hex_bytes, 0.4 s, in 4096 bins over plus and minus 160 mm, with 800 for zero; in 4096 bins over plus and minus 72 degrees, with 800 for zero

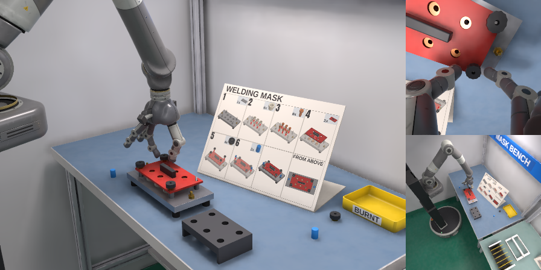R -138 591 1403, 0 100 0, -81 0 58, 37, tips 0 -32 177, 30 125 157, 0 28 178, -30 124 157. Base. Camera 685, -1 36 93, 100 3 0

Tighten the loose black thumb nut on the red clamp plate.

8047FD7FD800801662C39800800800800800800800800800800800800800800800
